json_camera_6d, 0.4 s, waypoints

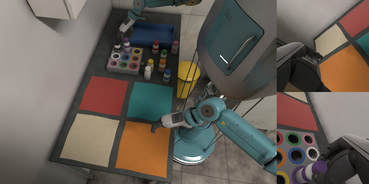R -74 -329 1103, 0 54 84, -85 44 -28, 24, tips 15 27 124, 22 66 125, 4 67 125. L 122 147 715, 0 54 84, 100 -2 2, 96, tips 15 12 123, 21 -106 124, 4 -106 125. Base. Camera 885, 0 -54 -84
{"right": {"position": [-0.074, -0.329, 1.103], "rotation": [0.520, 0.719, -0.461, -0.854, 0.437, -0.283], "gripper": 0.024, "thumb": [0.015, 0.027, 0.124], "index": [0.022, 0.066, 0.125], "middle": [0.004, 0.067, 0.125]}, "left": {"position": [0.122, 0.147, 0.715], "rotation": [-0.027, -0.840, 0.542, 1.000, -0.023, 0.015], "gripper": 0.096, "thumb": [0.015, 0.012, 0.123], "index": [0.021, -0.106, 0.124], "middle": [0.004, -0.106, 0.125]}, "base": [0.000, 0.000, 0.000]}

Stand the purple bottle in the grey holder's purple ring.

{"right": {"position": [-0.072, -0.323, 1.110], "rotation": [0.520, 0.718, -0.462, -0.854, 0.436, -0.283], "gripper": 0.009, "thumb": [0.017, 0.039, 0.121], "index": [0.021, 0.057, 0.122], "middle": [0.004, 0.063, 0.124]}, "left": {"position": [0.122, 0.146, 0.716], "rotation": [-0.027, -0.840, 0.542, 1.000, -0.023, 0.015], "gripper": 0.096, "thumb": [0.015, 0.012, 0.123], "index": [0.021, -0.106, 0.124], "middle": [0.004, -0.106, 0.125]}, "base": [0.000, 0.000, 0.000]}
